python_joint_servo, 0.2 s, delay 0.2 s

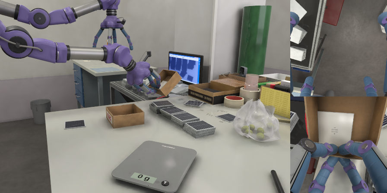R joints 48 -14 36 7 -45 140, 907 -41 73, 71 19 -68, -28 -81 -51, 8, tips 0 -16 175, 13 -1 174, 0 11 174, -11 0 174. L joints 66 4 44 58 -143 123, 778 305 259, 0 0 -100, -35 -94 0, 195, tips 0 110 179, 110 0 179, 0 -110 179, -110 0 179. Camera 464 -1159 361, 32 91 -26, 94 -33 0
right.servo_j([0.842, -0.236, 0.630, 0.122, -0.780, 2.446])
right.gripper.move(0.008)
right.move_thumb(0.000, -0.016, 0.175)
right.move_index(0.013, -0.001, 0.174)
right.move_middle(0.000, 0.011, 0.174)
right.move_ring(-0.011, 0.000, 0.174)
left.servo_j([1.156, 0.069, 0.772, 1.012, -2.498, 2.139])
left.gripper.move(0.195)
left.move_thumb(0.000, 0.110, 0.179)
left.move_index(0.110, 0.000, 0.179)
left.move_middle(0.000, -0.110, 0.179)
left.move_ring(-0.110, 0.000, 0.179)

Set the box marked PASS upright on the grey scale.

right.servo_j([0.776, -0.203, 0.892, 0.281, -1.098, 2.455])
right.gripper.move(0.000)
right.move_thumb(0.000, -0.012, 0.172)
right.move_index(0.004, 0.003, 0.170)
right.move_middle(0.000, 0.000, 0.167)
right.move_ring(0.004, 0.000, 0.164)
left.servo_j([1.155, 0.069, 0.773, 1.012, -2.499, 2.139])
